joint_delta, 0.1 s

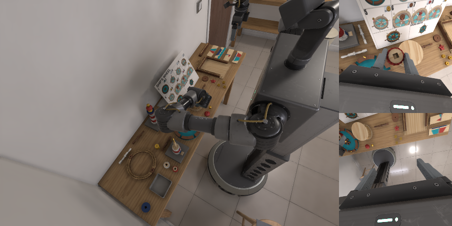R joints 157 52 -125 137 -78 41 167, 340 -348 503, 0 0 -100, 0 -100 0, 110. L joints 78 13 -109 117 -51 -60 -36, 482 -7 198, 59 -36 -72, -53 -85 0, 43. Torso joints 879. Base. Camera 166 597 1118, 36 -41 -84, -87 -48 -14

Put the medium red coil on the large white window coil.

R501501500501499500500500 L521628495559626558319490 B500500500
